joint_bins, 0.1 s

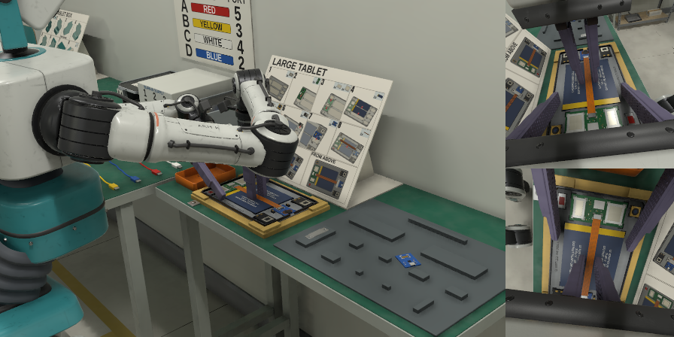R joints 69 26 -70 85 70 -98 -28, 509 -129 26, 0 1 -100, 99 -15 0, 19. L joints 57 16 -63 64 -74 65 -72, 517 -79 27, -12 -82 -56, -99 15 0, 120. Torso joints 283. Base. Camera -445 -1085 654, 65 65 -39, 69 -72 -7

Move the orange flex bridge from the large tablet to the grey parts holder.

128 128 128 127 128 128 128 20 128 128 128 128 128 128 128 239 128 128 128 128
